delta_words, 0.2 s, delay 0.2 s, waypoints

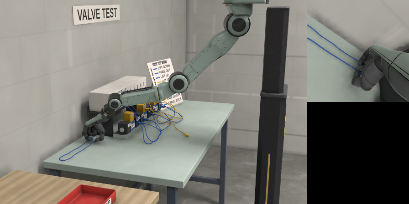R -325 739 2079, 0 100 -1, -93 0 38, 11, tips 23 35 129, 24 78 131, 8 52 89, -14 48 80. Base. Camera 748, 0 24 97, 100 1 0

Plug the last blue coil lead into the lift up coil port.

R down 8 near 2 tipaway 0 close 1t500500500m500501499r500500499 B500500500
